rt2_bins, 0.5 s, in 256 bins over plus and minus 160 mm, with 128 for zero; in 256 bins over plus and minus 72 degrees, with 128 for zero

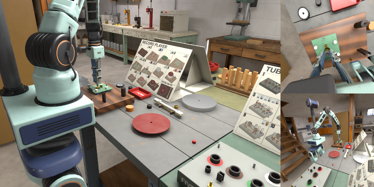R 325 343 107, -1 0 -100, 0 -100 0, 23. Base. Camera -134 -642 487, 56 73 -40, 79 -61 0

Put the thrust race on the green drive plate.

0 128 128 112 128 128 128 255 128 128 128
